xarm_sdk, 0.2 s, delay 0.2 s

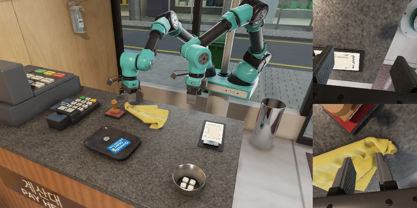R 809 -231 929, 12 1 -99, -44 -90 -6, 35. L 711 76 983, 1 0 -100, -99 -15 -1, 94. Camera 1500 394 1423, -72 -48 -50, -55 83 -1
right.set_servo_cartesian([809.0, -230.5, 928.5, -176.7, -5.8, -26.2])
right.set_gripper_position(316)
left.set_servo_cartesian([710.7, 76.5, 982.5, -179.7, 0.0, -81.7])
left.set_gripper_position(850)

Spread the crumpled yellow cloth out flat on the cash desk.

right.set_servo_cartesian([768.7, -268.4, 907.6, -176.9, -0.4, -61.6])
